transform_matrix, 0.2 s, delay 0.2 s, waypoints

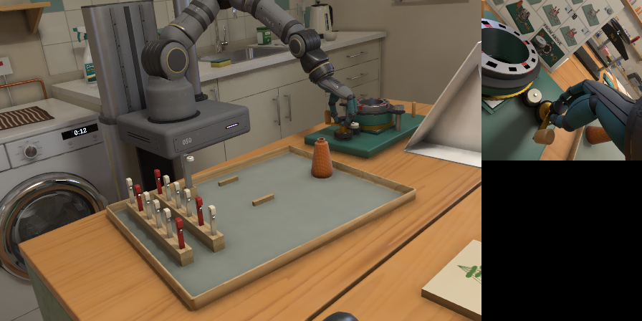R 453 248 935, -4 1 -100, 100 4 -4, 16, tips 13 26 103, 18 58 105, 3 50 104. Base. Camera 1102 -629 1264, -72 59 -36, 66 75 -9
matrix: -0.036 0.998 -0.042 0.453 0.999 0.036 0.009 0.248 0.011 -0.042 -0.999 0.935; gripper: 0.016; thumb: 0.013 0.026 0.103; index: 0.018 0.058 0.105; middle: 0.003 0.050 0.104
base: 0.000 0.000 0.000

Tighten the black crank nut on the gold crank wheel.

matrix: 0.838 0.545 -0.005 0.455 0.545 -0.838 0.007 0.254 0.000 -0.009 -1.000 0.943; gripper: 0.001; thumb: 0.015 0.036 0.100; index: 0.018 0.049 0.103; middle: 0.003 0.048 0.103
